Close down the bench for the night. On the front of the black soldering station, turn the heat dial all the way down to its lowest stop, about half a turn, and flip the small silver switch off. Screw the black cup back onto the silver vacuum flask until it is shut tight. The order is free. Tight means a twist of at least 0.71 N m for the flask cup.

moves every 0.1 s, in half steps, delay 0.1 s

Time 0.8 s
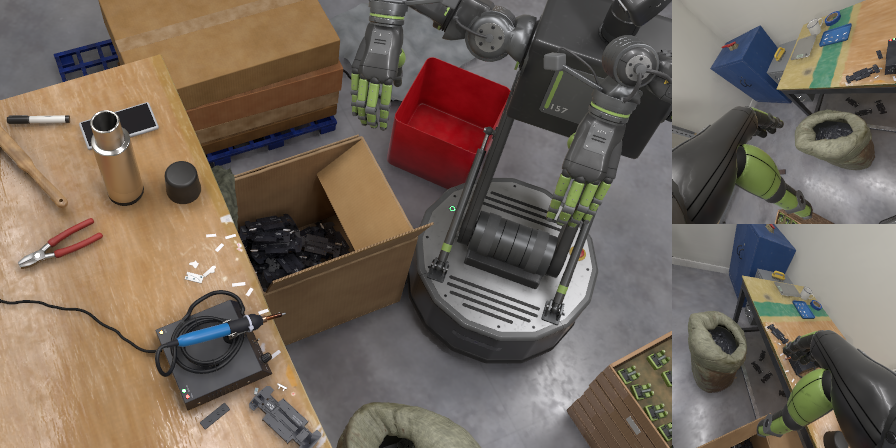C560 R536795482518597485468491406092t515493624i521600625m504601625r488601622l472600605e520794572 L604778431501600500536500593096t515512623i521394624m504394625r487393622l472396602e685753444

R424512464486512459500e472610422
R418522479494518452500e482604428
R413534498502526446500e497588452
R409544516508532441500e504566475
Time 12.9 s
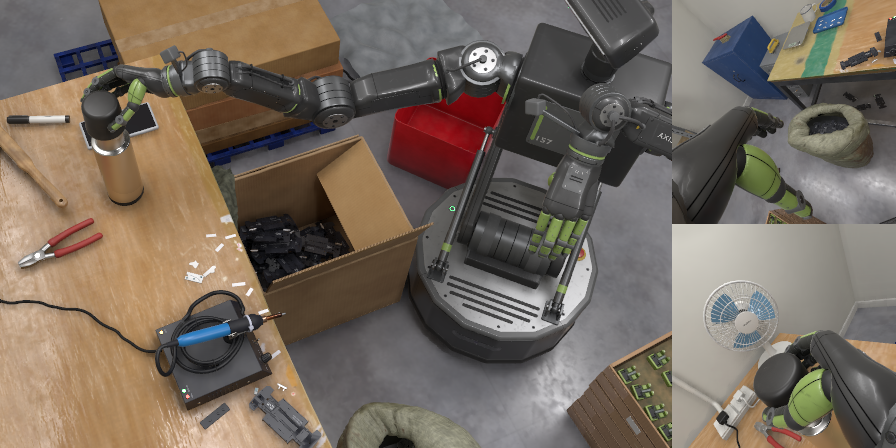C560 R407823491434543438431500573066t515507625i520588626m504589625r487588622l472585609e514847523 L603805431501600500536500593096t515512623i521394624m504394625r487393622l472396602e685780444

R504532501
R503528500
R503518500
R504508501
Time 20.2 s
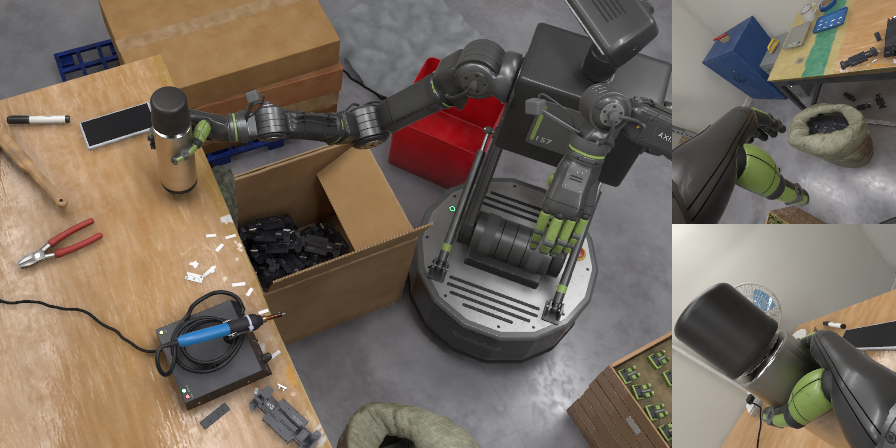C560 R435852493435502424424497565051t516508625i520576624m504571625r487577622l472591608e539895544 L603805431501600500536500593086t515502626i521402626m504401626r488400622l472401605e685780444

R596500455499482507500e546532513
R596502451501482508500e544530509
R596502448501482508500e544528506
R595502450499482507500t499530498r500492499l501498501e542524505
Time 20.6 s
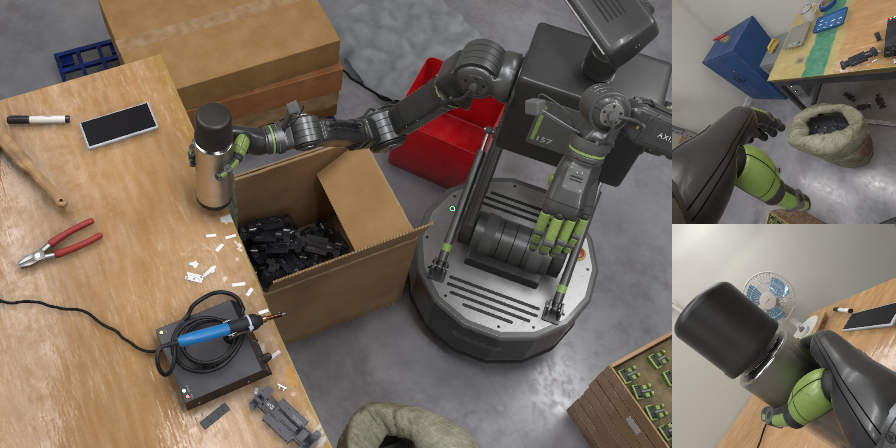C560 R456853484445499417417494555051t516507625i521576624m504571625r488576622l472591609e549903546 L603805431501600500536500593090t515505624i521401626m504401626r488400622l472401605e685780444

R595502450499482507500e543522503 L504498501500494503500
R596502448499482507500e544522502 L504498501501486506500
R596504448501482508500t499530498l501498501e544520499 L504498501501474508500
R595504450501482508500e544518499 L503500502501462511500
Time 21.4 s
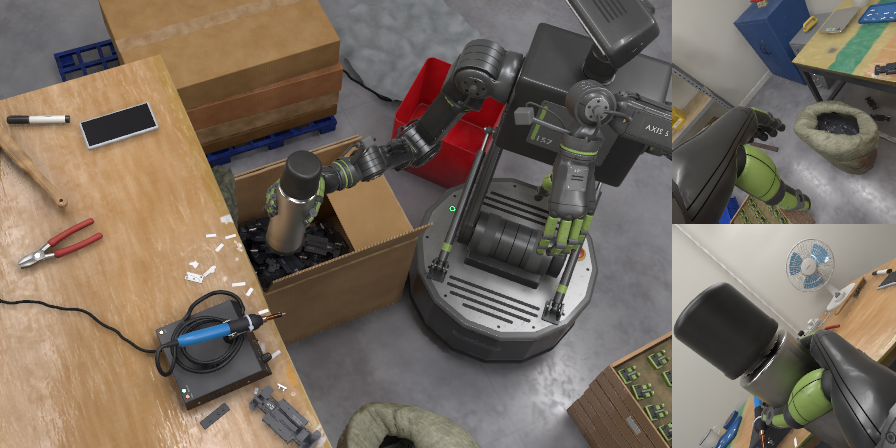C560 R498857461468494405407485532051t515507625i521575624m504571625r487576622l473593608e571912544 L602807431489599499498500600090t515506624i521401626m504401626r488400622l472401605e682776449

R593506448502482507500e508500519 L468544505502454514500
R592506450501482506500e501500516 L465548506502454514500
R592510450501482506500e496498515 L464548505502454514500
R591516451502482507500e497500510 L464546505500456513500e438528502
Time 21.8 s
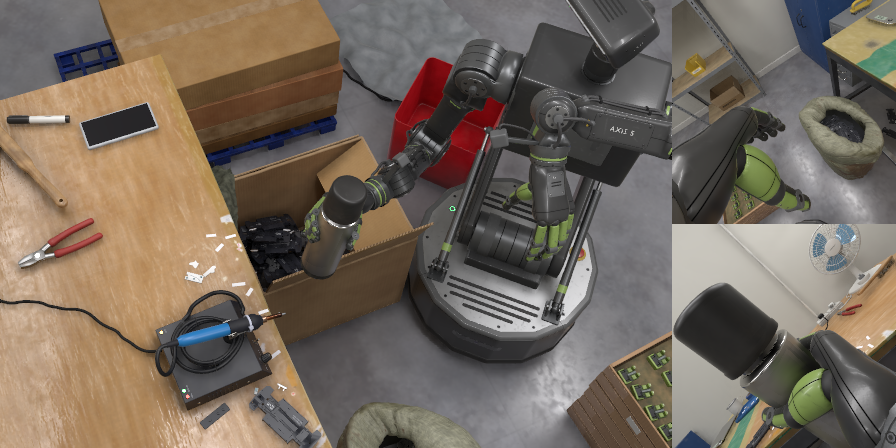C560 R519859449481493402404480520051t515507625i521576624m504571625r488576622l473594607e576913546 L594816433480598495463497593090t515506624i521401626m504401626r488400622l472401605e671777452

R588520452501482508500e499500507 L465546506502456514500
R587526453499482507500e498500506 L465548506502456514500
R584528454501482506500e499500502 L468540505501460511500
R583528455502482507500e495500496 L472536506501466508500
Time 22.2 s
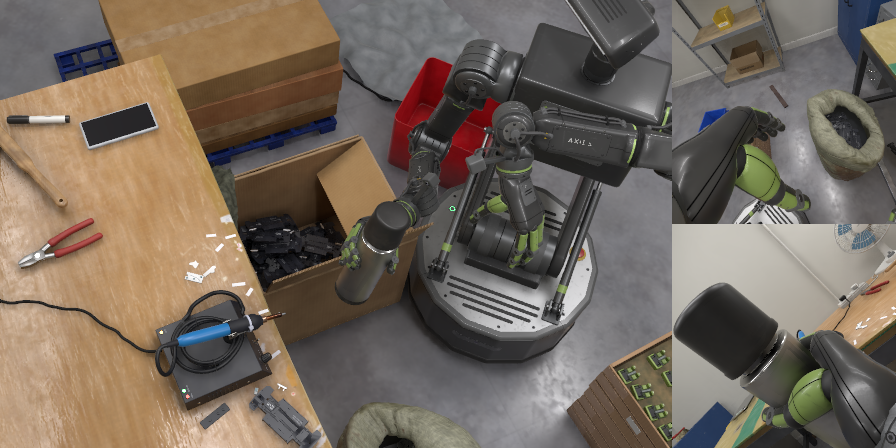C560 R539864438494492401403476508051t515507625i521576624m504571625r488576622l473594607e577913547 L585827433473595488435491575090t515506624i521401626m504401626r488400622l472401605e658783454

R583528455501482508500e491498493 L482524504501476508500
R582528457501484508500e493500489 L490514503501486506500
R577526459502484507500e497502485 L499504502
R565522465501486506500e488500483
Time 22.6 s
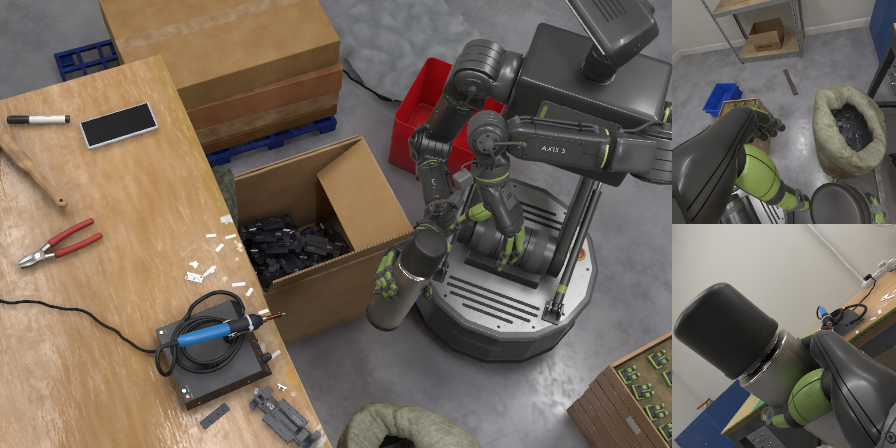C560 R557871428507492401404471495051t515507625i521576624m504571625r488576622l473594607e578914545 L580833434470594483422486561090t515506624i521401626m504401626r488400622l472401605e650787455

R547514476500490503500e487498487
R528506486500494503500e493498492
R514500495e497500498
R506498499e497500500
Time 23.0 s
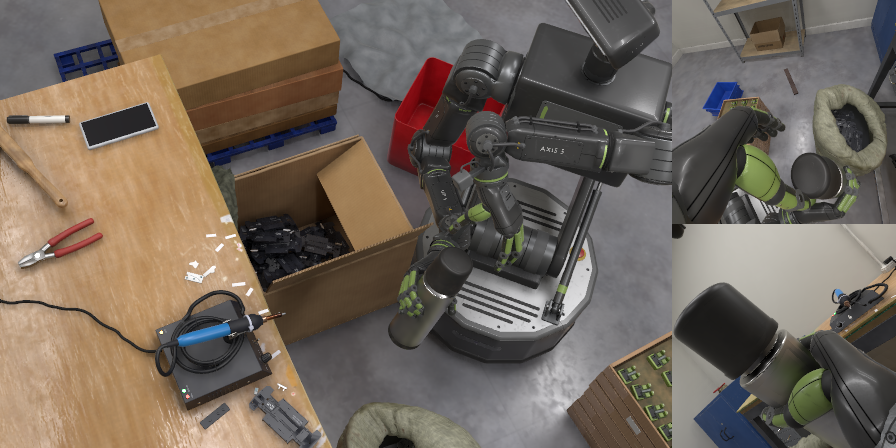C560 R568875422515492401406468488051t515507625i521576624m504571625r488576622l473594607e577914542 L580833434470594483422486561090t515506624i521401626m504401626r488400622l472401605e650787456

Re497500500
R502496501502498501500
hold
R502494501502500501500t500529498m500489496l499499501
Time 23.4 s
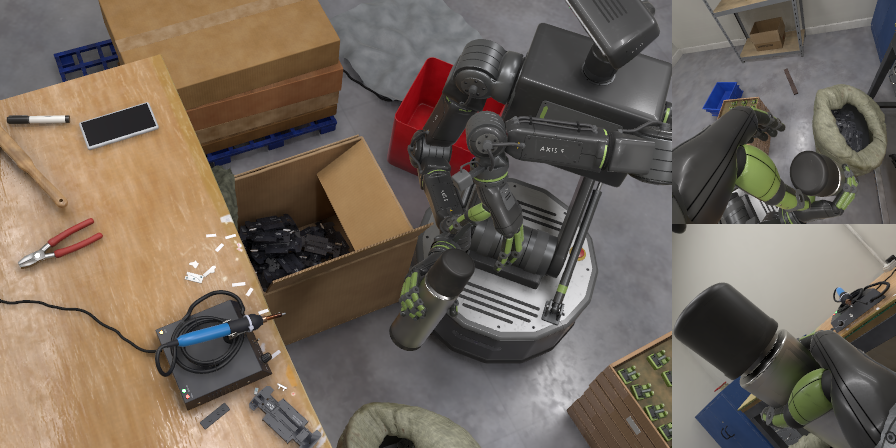C560 R569876422516492402406468487051t515507625i521576624m504571625r488576622l473594607e577914542 L580833434470594483422486561090t515506624i521401626m504401626r488400622l472401605e650787456

hold
hold
Rl500498501
hold
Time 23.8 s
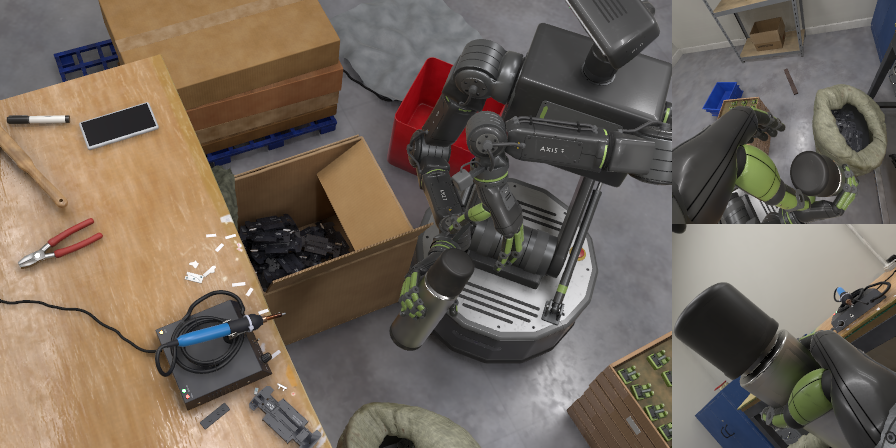C560 R569876422516493402406468487051t515507625i520575624m504571625r488576622l472594608e576914542 L580833434470594483422486561090t515506624i521401626m504401626r488400622l472401605e650787456

R502498501 L503496502
L505496504
hold
hold
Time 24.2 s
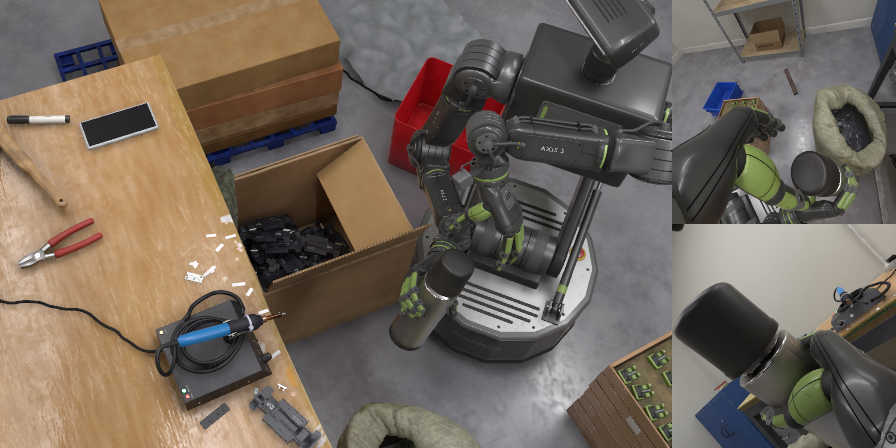C560 R568876422516493402406468487051t515507625i520575624m504571625r488576622l472593608e576914542 L580833434470594483422486561090t515506624i521401626m504401626r488400622l472401605e650787456

hold
L498508499t500497501i500501500r500503500l500502501
L492522497498498499500t500488502i500505501m500503500e482522494
Rt499529498i501483498l501499500 L484536495498498496500t500495501i500502501m500501500e472538491
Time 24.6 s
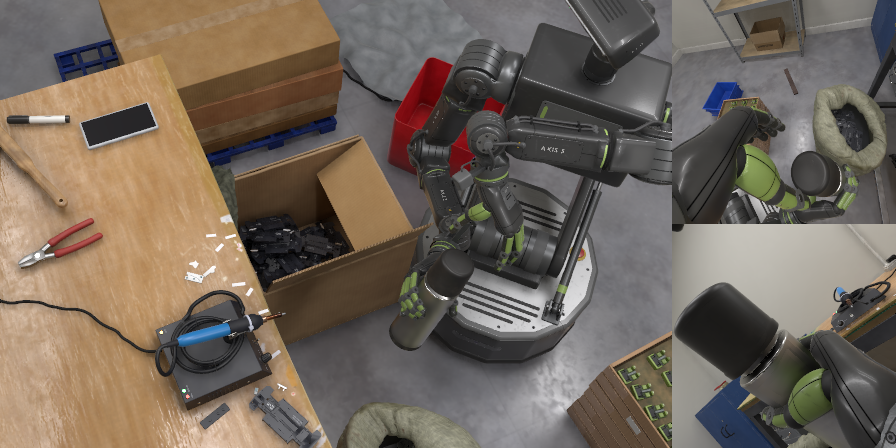C560 R568876422516493402406468487051t515507625i520575624m504571625r488576622l472593608e576914542 L580834434470594483422486561089t515505625i521401626m504401626r488401622l472401605e650787455

L479546494498500493500t500488501i500506501m500503500e466542494
L481550492498500493500t501481500i500510501m500505500e468542495
Rl501498501 L483546492t501480500i500511501m500506500e471544492
L488542493498500499500t500509499i500495499m500501500e481538492
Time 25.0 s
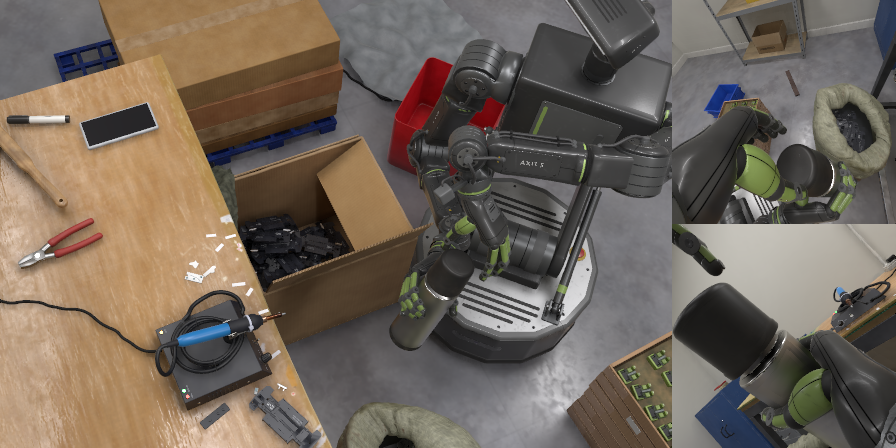C560 R568876422516493402406468487051t515506625i521575625m504570625r488576622l473593608e576914542 L576844432475595482421491560070t515491626i521408627m504404625r488403622l472403606e643796454

Rt503533498i499483497m501492497r500495499l500497501 L492544491t500519498i500491498m500497500l501502501e483536492
L495542494t501521497e485536491
R505480504t505532498r500495499l500497501 L495534496t502511498e485532493
L498524499t504501500
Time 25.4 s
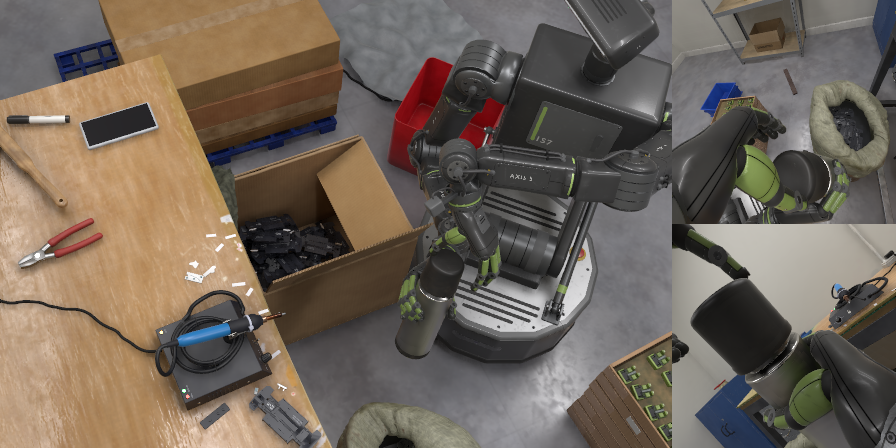C560 R568878421517492402406470486052t514506625i518577624m504570626r487575622l472590609e577914542 L573850431474595482421490561089t512509623i521404626m504404626r488403622l472404606e641802451

L501518498t504497501
Lt505493502
Lt505491502
Lt504487502i500505500m500505500r500505500l500509503
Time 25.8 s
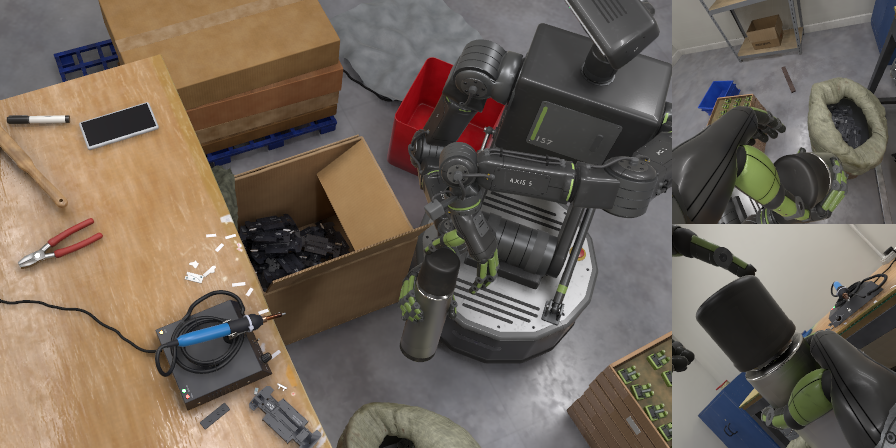C560 R568878421517491402405471486052t515506625i517577624m504570626r487574622l473588609e577914542 L573852430473595483422488561095t513513622i521403625m504404625r488403622l473405607e641804450

Lt502488502l500513503
R505478504503504510500 Lt501489502i500505500m500505500r500505500l500511502
Lt501490501i500505500m500505500r500505500l500506500
Li500506500m500505500r500505500l500504500
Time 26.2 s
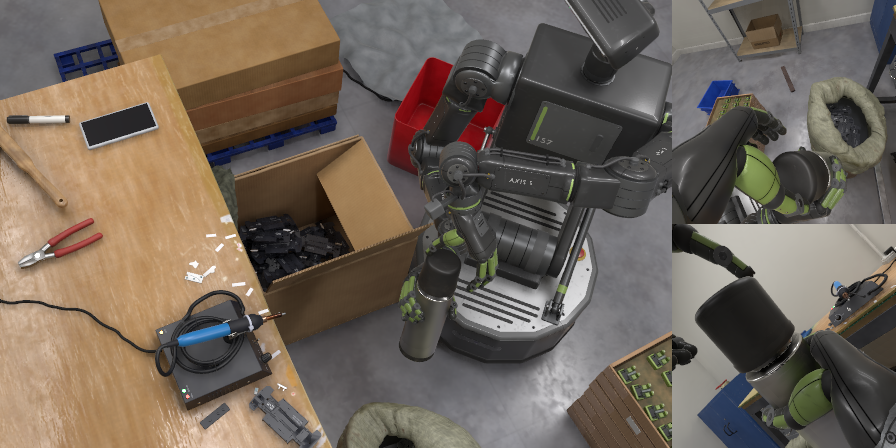C560 R568878421517492402405471486052t514506625i517577624m504570626r487575622l473588609e578914542 L573852431472595483422488561085t513508623i521408625m504408625r488408622l473417609e641804450

Li500505500m500505500r500505500l500505500
Lt502491501i500505500m500505500r500505500l500505500
Lt502491501i500505500m500505500r500505500l500504500
Li500505500m500505500r500505500l500505500
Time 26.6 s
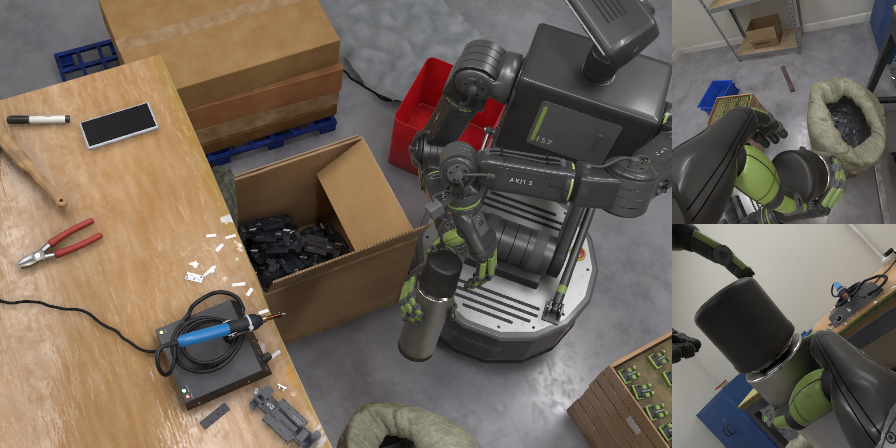C560 R568878421517492402405471486052t513506625i517577624m504570626r487575622l473588609e578914542 L573852431472595483422488561076t513506623i521415625m504414626r488414622l473422609e641804450

Lt503496501i500505500m500505500r500505500l500505500
Li500505500m500505500r500505500l500505500
Li500505500m500505500r500505500l500505500
Lt503496501i500505500m500505500r500505500l500505500
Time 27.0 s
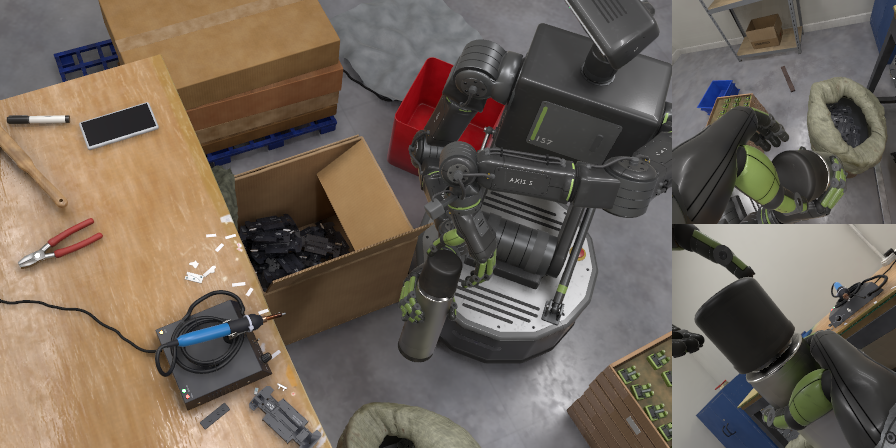C560 R568878421517492402405471487052t513506625i517577624m504570626r487575622l473588609e578914542 L573852431472595483422488561071t512507623i521421625m504421626r488420622l472428609e641804450

Li500505500m500505500r500505500l500505500
Li500505500m500505500r500505500l500505500
Lt503495501i500505500m500506500r500505500l500505500
Lt503495501i500505500m500505500r500505500l500505500
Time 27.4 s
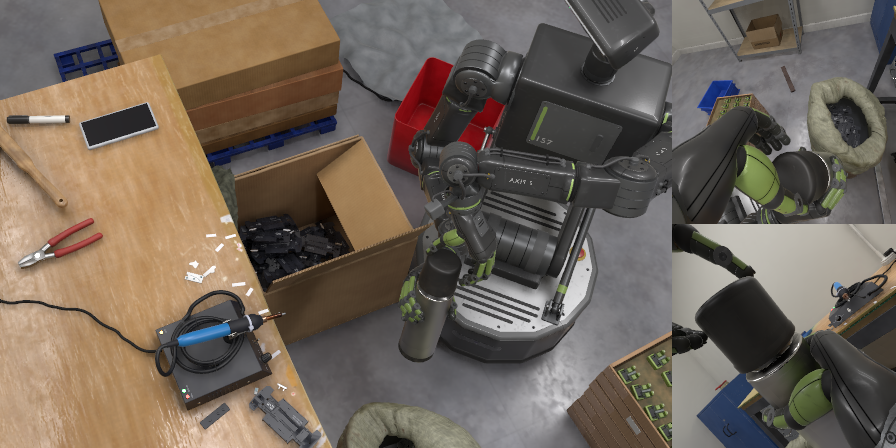C560 R568878421517491402405471487052t514506625i517577624m504570626r487575622l473588609e578914542 L573852431472595483422488561066t512508623i521427625m504427626r488426622l472434609e641804450

Li500505500m500506500r500505500l500505500
Li500505500m500506500r500505500l500505500
Li500505500m500506500r500505500l500505500
Li500505500m500501499r500505500l500506500
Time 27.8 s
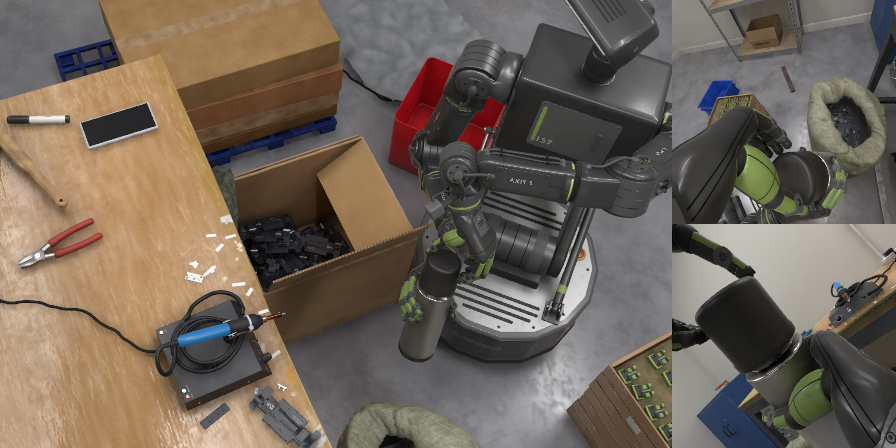C560 R568878421517491402405471486052t514506625i517577624m504570626r487575622l473588609e578914542 L573852431472595483422488561060t512509623i521433625m504433626r488432622l472441609e641804450

Lt503495501i500505500r500505500e483522502
Li500505500r500505500e484530498
Lt503488503i500504499m500504499r500505500l501494500e484532498
L501524498495496491500t503472503i500510496m500508498
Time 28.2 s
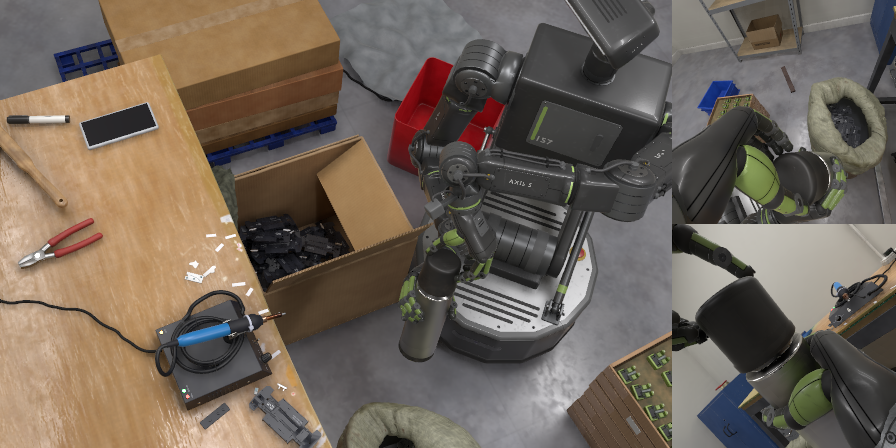C560 R568878421517491402405471486052t514506625i517577624m504570626r487575622l473588609e578914542 L573852431472595483422488561059t513509623i521438626m504434625r488439622l472446609e641806449

R505478506503500510500 L501530498493498487500t504456501i499517493m500511497
R505476506504496511500 L500528500491508485500t504451500i499517493m500510497
R505472506506492512500 L501524498488518486500
R505470506507486513500 L500522497485532483500t504451499
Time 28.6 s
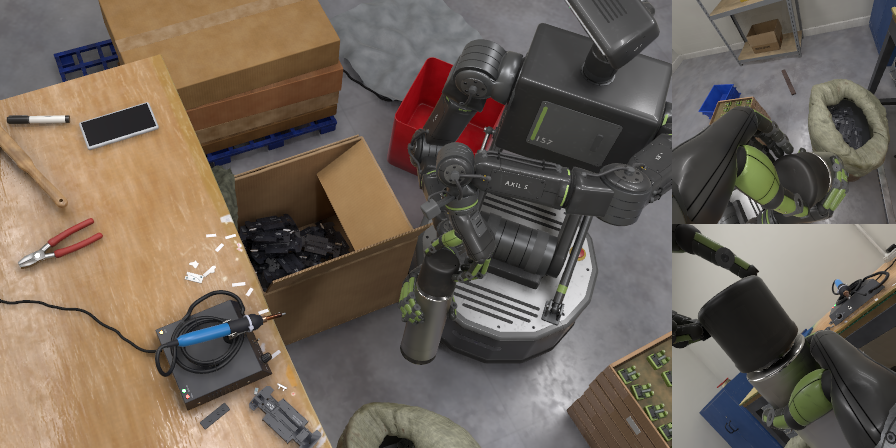C560 R568879421519492402406471484052t513506625i517577624m504570626r487575622l473588609e577914543 L572853431475595482423491564055t512510623i521442624m504438625r488442622l473440609e640808449

R505470506509480515500 L500522497482546481500
R504472508511474516500 L500522500480556480500
R504472508512470514500 L500522500477564477500m501508496
R501472508512468514500e368438507 L500522500476568476500e528504474
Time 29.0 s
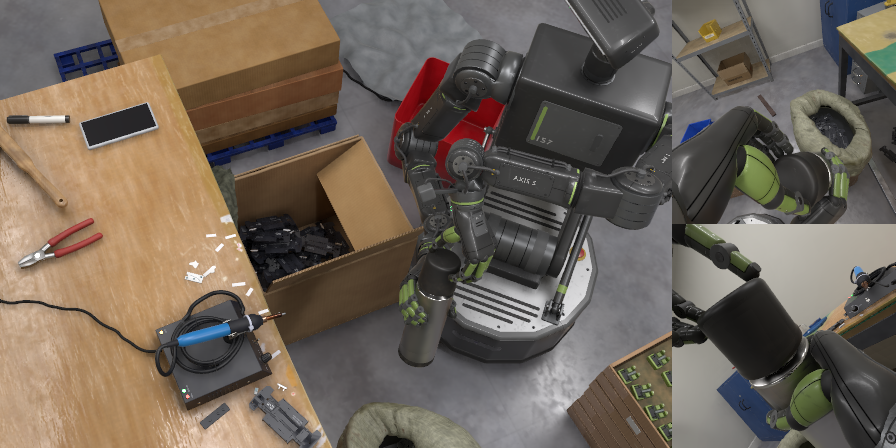C560 R570879421535497407411467468052t508506624i518576624m504571626r487577622l473588609e566911545 L572853431475595482449502586055t515509623i521441625m504438625r488442622l473440609e645806445

R501472508512468514500e369426502 L503520500476570479500e533510470
R501472506513466513500t511532499r501493498e372418499 L504520501476570479500e538522464
R502472507514464511500r501494498e377410496 L506520502476570479500t498452499e541532461
R498474509515466509500e384404493 L508522503476570479500e545534462
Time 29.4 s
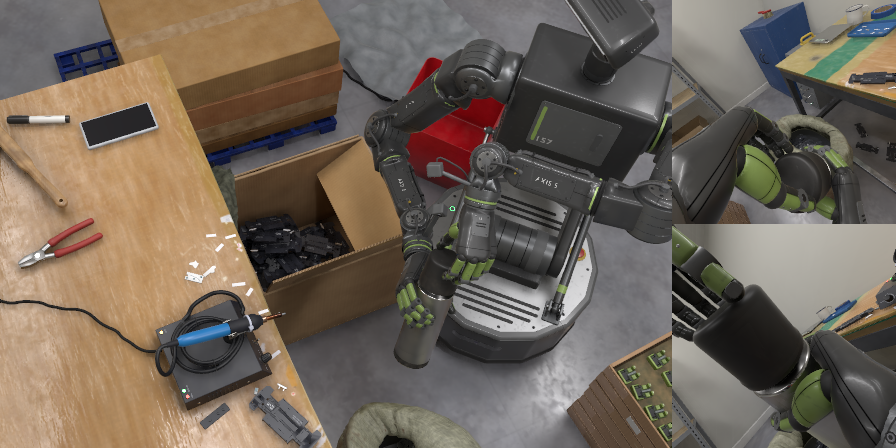C560 R572879422560506421428463442051t502506623i519573624m504571626r488580622l473591609e544899546 L570853433476596483508520598054t523508624i521439625m505439624r488442622l473440609e657809436

R497474508515466507500t513532499i501485497r500494499e395400489 L508522503475570480500e550520468
R497472508515464507500 L509524502476572482500e554508473
R497472508518464506500r500494499l498499501 L512524501476572482500
R495472509518464506500 L513524500475572483500t490456498
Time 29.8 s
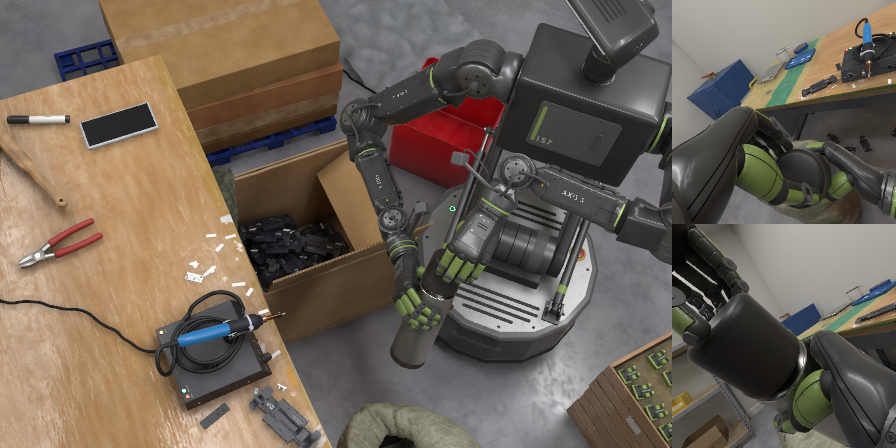C560 R573880423575515436444462426050t499506622i521571624m504572626r488581622l474594607e534890545 L570854434477596483553527580053t530504624i521436626m504437625r488442622l473440609e665810431

R494474508518464503500l498498501 L513524500475572483500
R495474506518462503500 L513524500477572484500e547506486
R494474508518462503500l498497501 L513522500478572486500
R494474508516466502500e475448468 L514520498478570486500
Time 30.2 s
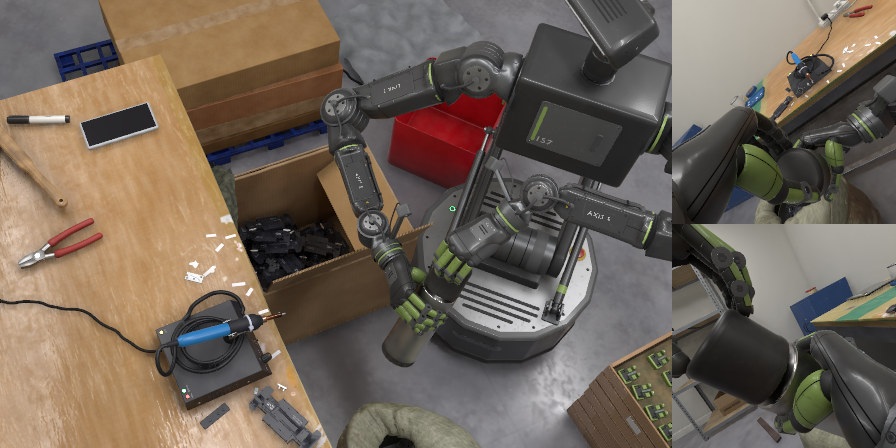C560 R574881425588525459469465411051t498506622i521572624m504572626r488580622l474600605e523876539 L571855435479596482589526536052t529503625i521435626m504436625r488442622l473440609e677811427

R495476506516468502500 L512518497480568487500
R498474506513468503500r500495499 L511516496483566489500
R496474505512468501500 L512516494483564489500
R499474504512466501500t511533499r500495499l499496502 L513518493483564489500
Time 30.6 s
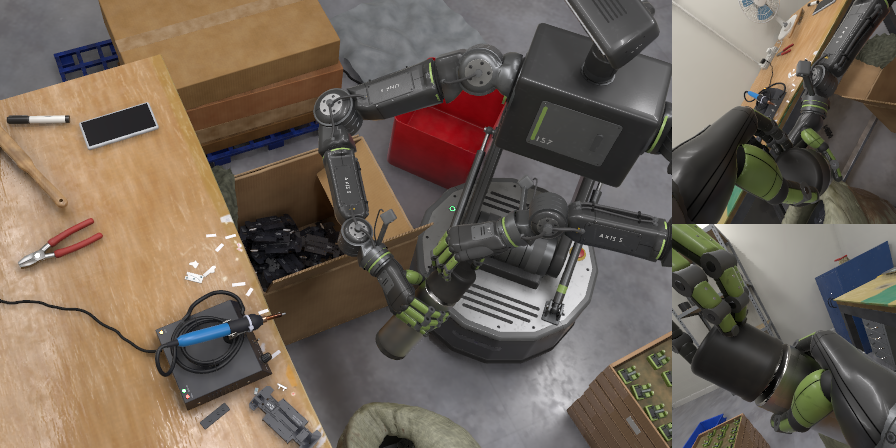C560 R574881427593532484493473404053t504506623i520574625m504573626r488577621l473598606e519868532 L573855436480596480597518484053t528502625i521434626m504435625r488442622l473440609e681812426

R499474504510466503500 L511516493484568488500
R499474504508464503500 L511516493483572487500
R501476506506462505500 L511516493484574485500
R501476506506462505500t506531498r501496500l500498501 L510516490484574485500
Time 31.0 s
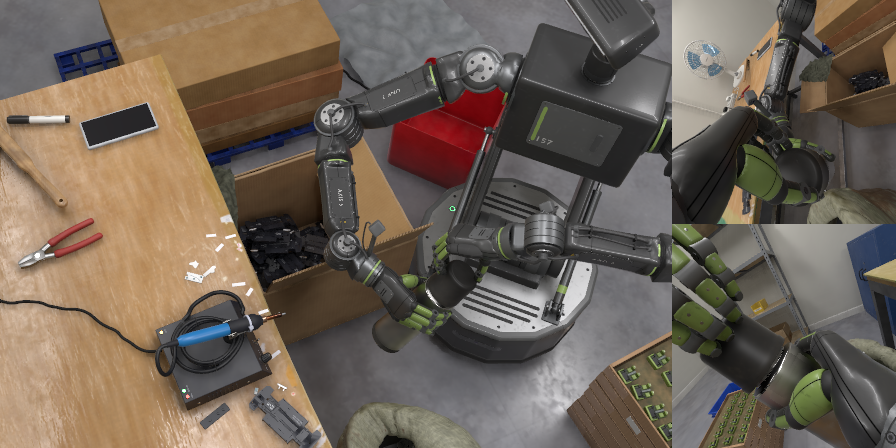C560 R573881428593536511518483403053t510508625i519578625m504574626r487575621l472595607e520865522 L574856435479595479578504438053t527502625i521434626m504435625r488442622l473440609e676820425

R501476506505462504500 L510514490484574485500e437508519
R504476505504462505500 L509512489484574485500t492458497i499523491m500512496r500505498e434498527
R505476506502462504500r500495499l500498501 L509510489484574485500e429490533
R504476505500464503500 L507510491485570486500e432482539
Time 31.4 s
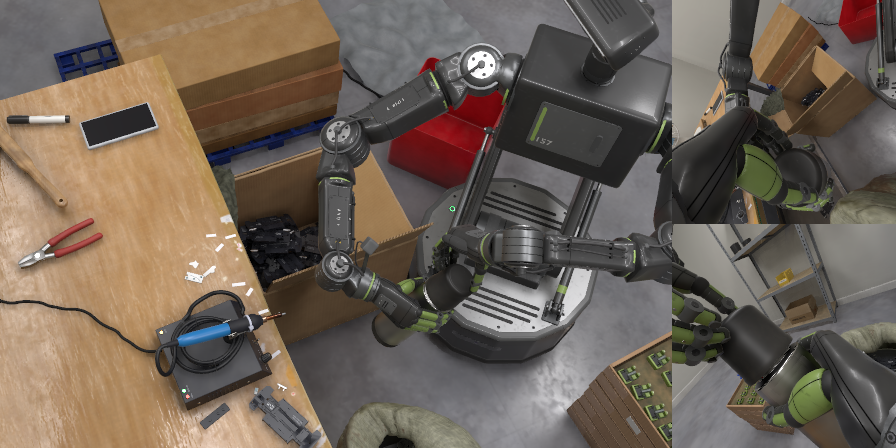C560 R573881430585537538543493410054t515508625i518581624m504574626r488574622l472593608e523863508 L575857434479595479534487407053t526502625i521434626m504435625r488442621l473440609e663821429

R504478505499466504500 L505510491487562487500e437480542
R504478505498470503500t501531497r500495499l500498501 L505510491489552489500r501503499e442490539
R505480504496476502500 L505508494493544489500r501501500e449500536
R505480504496478502500 L505508494495538491500t486458497r500499501
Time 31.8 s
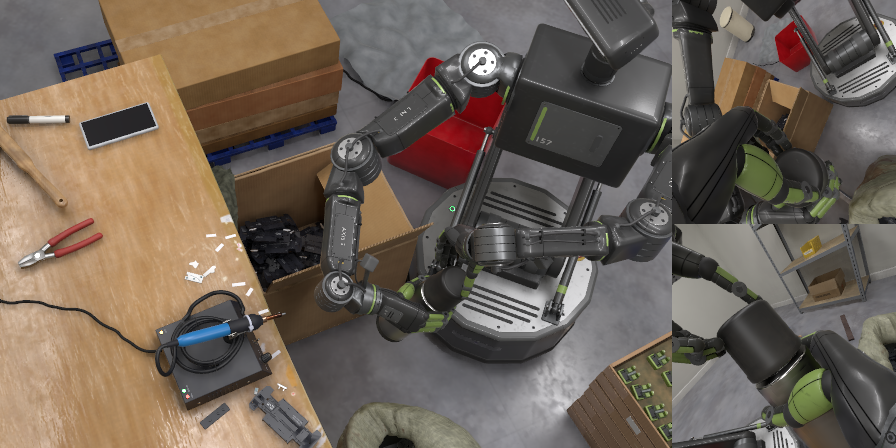C560 R572881431573537558562500422054t516508625i518581624m504574626r487574622l472591609e529860496 L575857433478595478488475404052t531502624i520435626m503436625r488445620l473440609e650816437

R502480504494480501500l500498501 L505508494495530494500t481460497i501524491r500499500
R504480505494484501500 L506508495495522496500t484460498i501523491
L507508498497514498500
Lr500502499
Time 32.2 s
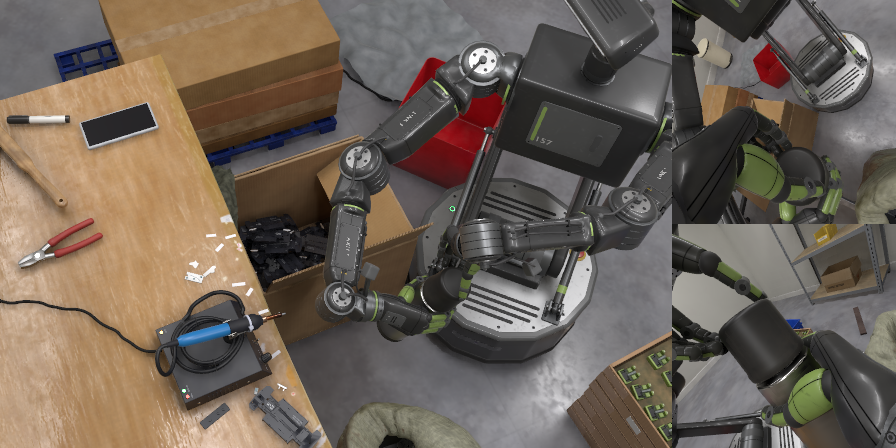C560 R572880432567536565569502428054t516508625i518581624m504573626r487574622l472588610e533858491 L575857432478595479469473409049t538500624i520435626m503436625r488445621l473440609e644816442

L505508496
hold
Lt485465500i500519494m501507498r500498501l499498500
Lt483478502i501501500m501492501r499483504l498486502
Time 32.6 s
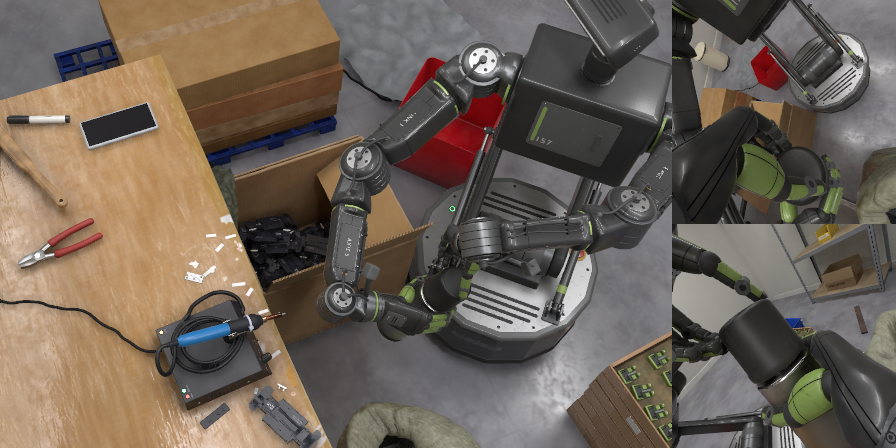C560 R572880432567536565569503428054t516508625i518581624m504573626r487574622l472587610e533858491 L575857432478595479467473410049t539499624i519435626m503437625r488446620l473440609e644816442

Lt481496502i502477501m500478502r499468504l499471500
Lt480507501i502471500m499467500r500465502l499469497
Lt483512499i502470498m501471499l501481496
Lt485511498i500485498m501485498r501486498l502489496
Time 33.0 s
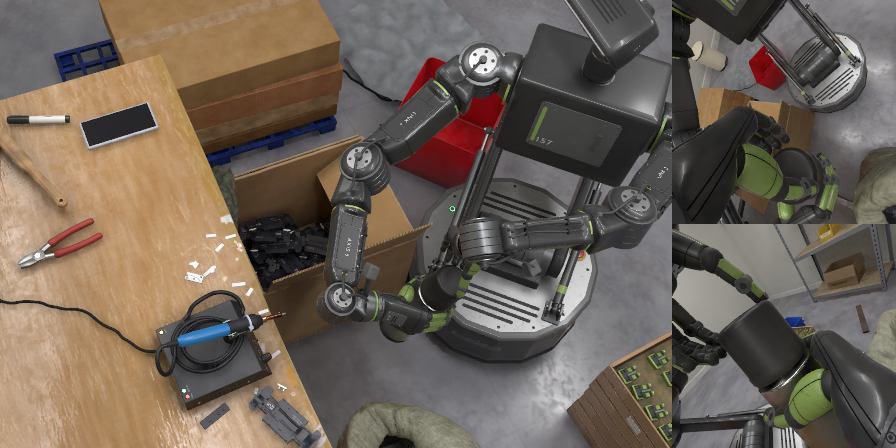C560 R571880432566536566570503429053t512507625i519579624m504573626r487575622l472587610e533858491 L576857431479595478467472410067t528497625i521416627m503416627r487417624l471413610e644815442

Lt485506498i500496499r500491498l501494497
Lt484504498
Lt484503498
Lt486502498
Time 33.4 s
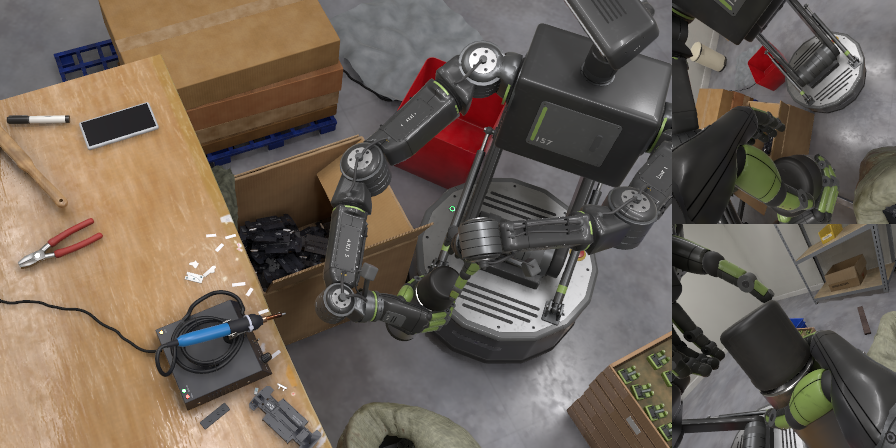C560 R571880432566535566570502429053t511507625i519578624m505573626r487576622l472587610e533858490 L576857431478595478466471410090t519506624i521401625m504401625r488402622l473404607e644816442

Lt487501499
L500504503
Rt509532498i501482498 L502500504503500500500
Rt507532498i501481498 L504490505504496501500t491500499
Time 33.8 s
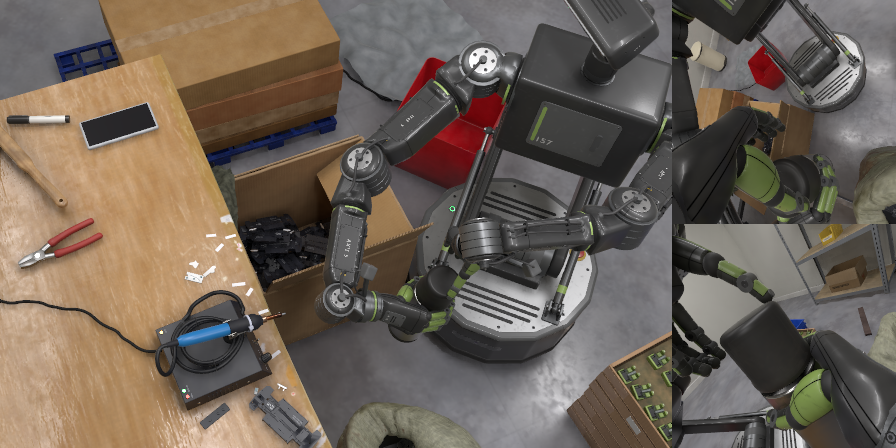C560 R571880432567535566570501429053t509507624i519577624m505573626r487576622l472587610e533858490 L576857431478595478466471410090t513507624i521401625m504401625r488401622l473405607e644816442

L505482509508486503500
L507476511509472507500t496499499
R503492500493500502500 L507478508513458510500t500499500
R503494500489506501500 L504486508513444513500t508499501e557498466
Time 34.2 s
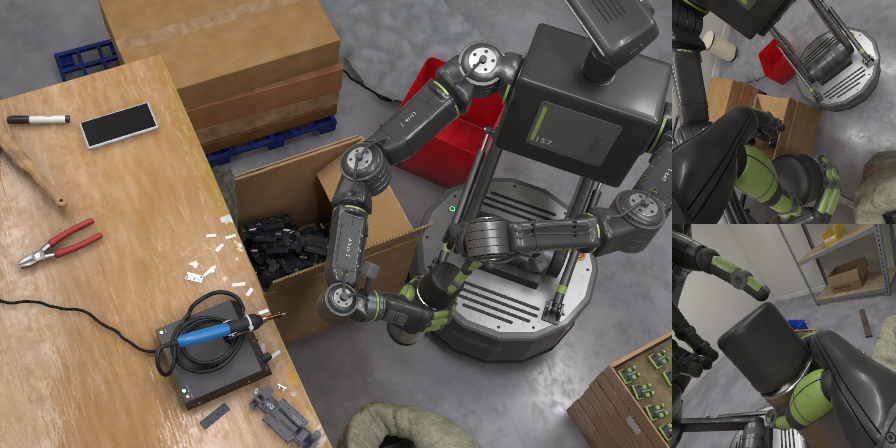C560 R572879432565536566571500430053t510507625i520577624m505573626r487576622l472587610e533858490 L576854433478595479479474406090t505506623i521401625m504401625r487401622l473405607e648815439

R503496500482512497500 L501494508515436514500t509499501e567500463
R502494501477518490500 L501496508516434515500
R503494500474522488500 L501496508516436515500
R503496500474524488500 L502498507516434515500e565500475
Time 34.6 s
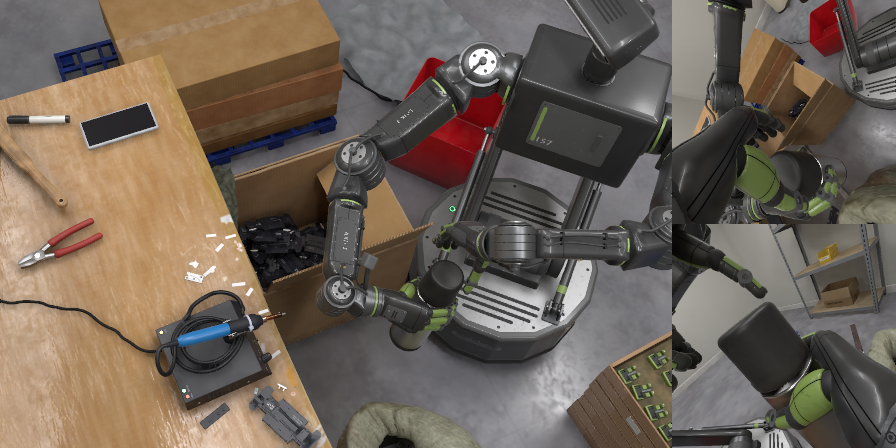C560 R573879431572540556565488425053t510507625i520577624m505573626r487576622l472587610e530860496 L576853434479595479526485405089t514505624i521401625m504401625r487401622l473405607e661815431

R503496500476522489500 L502498507513440515500t501500500
R503496500482516491500t505532498i500480497r501494499 L502496504510454513500
R503496500488510496500 L502496504507472508500
R502496501494506498500 L503498502503488502500
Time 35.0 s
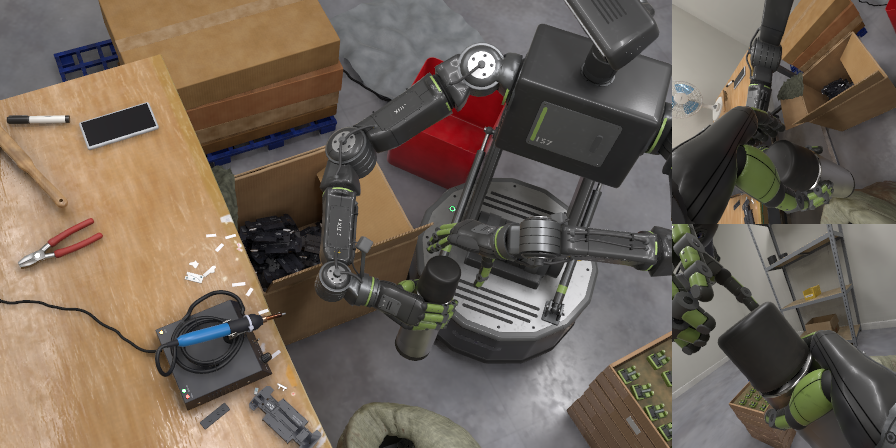C560 R574879430583541537551470419053t511507625i520577624m505573626r487576622l472587610e526866505 L576853435478595479565498424088t515505624i521401625m504401625r487401622l473405607e674814427

L503498502502496501500
hold
Rt504532498
L499496502498500499500t500499500i500501500m500501500r500501500
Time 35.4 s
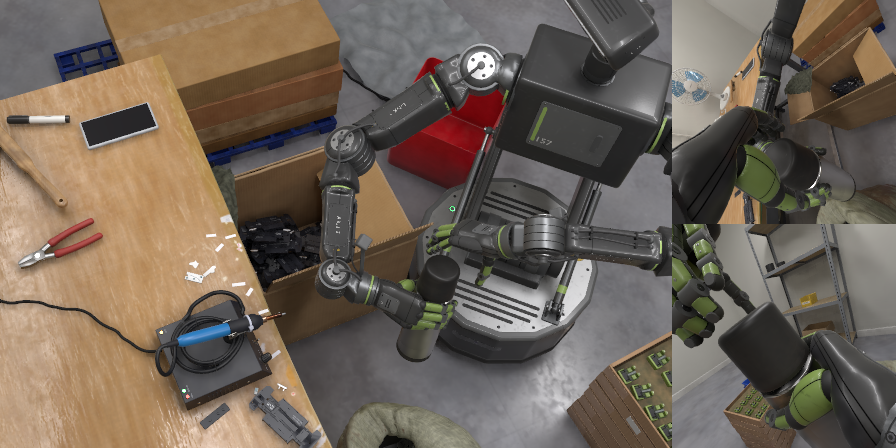C560 R574879430585540534548467419053t510506625i520577624m505573626r488576622l472587610e526866507 L576853435478595480570500428088t515505624i521401625m504401625r487401622l473405607e675814426

L492494504496500495500
L485492506496500489500
L478490508497500485500
L477494507495500486500
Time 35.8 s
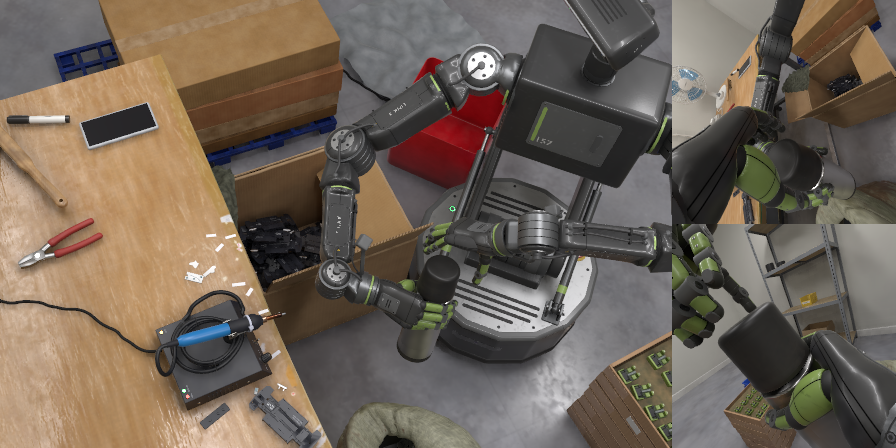C560 R574879430585540534548467419053t510506625i520577624m505573626r488576622l472587610e526866507 L574852436483596478570496428087t515504624i521403625m504402625r488402622l473404607e671812428

L482506504496500489500
L490516500e473500509
Rt503532498 L496526495e489506501
L501530493500500500500
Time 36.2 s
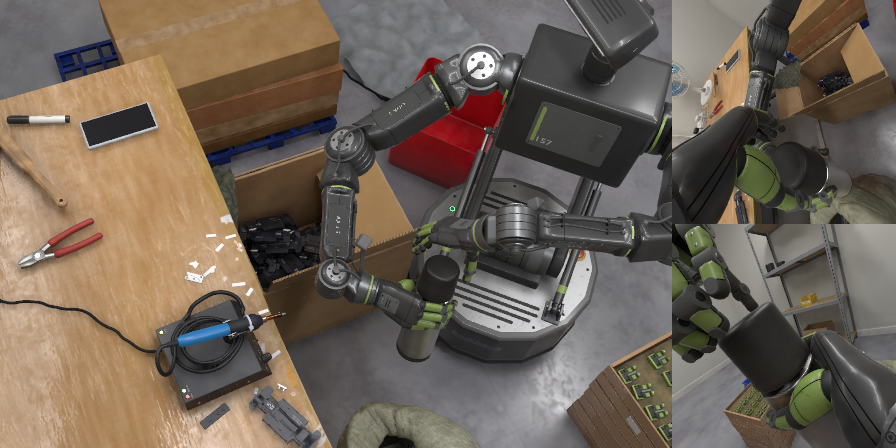C560 R573879430585540534548467419053t510506625i520577624m505573626r488576622l472587610e526866507 L570854436491597476569489428087t515504624i521403625m504402625r488402622l473404607e663811432

L501532493
L499528494
R502494501 L500522497
L501512498
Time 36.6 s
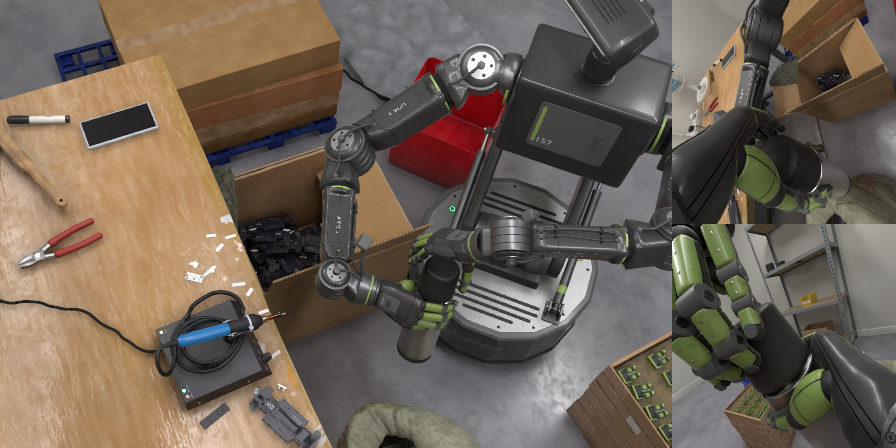C560 R574879430585540534548467419053t509506624i520577624m505573626r488576622l472587610e526866507 L569861434491597476569489429087t515504624i521403625m504402625r488402622l473404607e662814431

hold
hold
L503498502
hold
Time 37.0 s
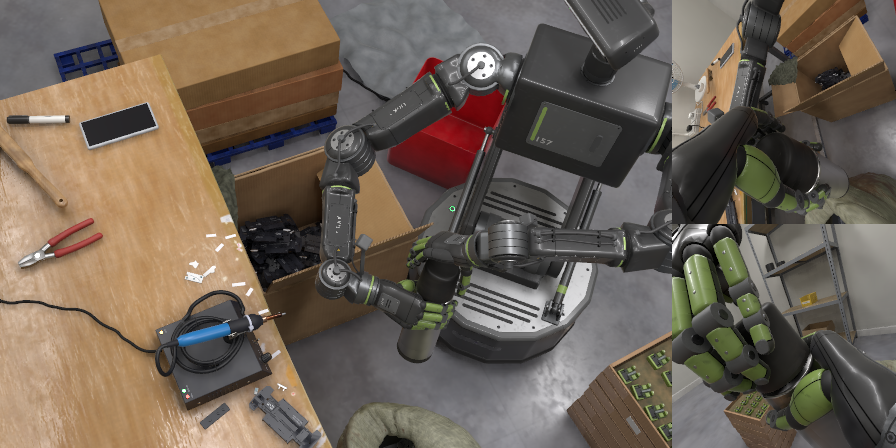C560 R574879430585540534548467419053t509506624i520577624m505573626r488576622l472587610e526866507 L569863434491597476569488428087t515504624i521403625m504402625r488402622l473404607e662815431

Lt500494500i500505500m500506500r500505500l500505502
hold
Lt500494500i500504500m500506500r500505500l500506502
Lt500494500i500504500m500506500r500505500l500505501
Lt500494500i500504500m500505500r500505500l500503500
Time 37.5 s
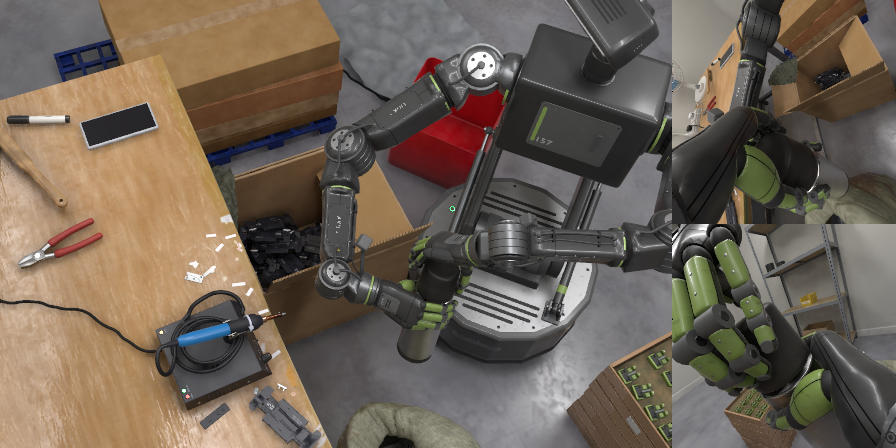C560 R574879430585540534548467419053t509506624i520577624m505573626r488576622l472587610e526866507 L569863434491597476569488428076t515498624i521407625m504408625r488407622l473411609e662815431

Rt506533498 Lt500499500i500504500m500505500r500505500l499500499
Li500504500m500505500r500505500l499497498
Li500505500m500500501r500505500l499497498
Lm500499500r500505500l499497498
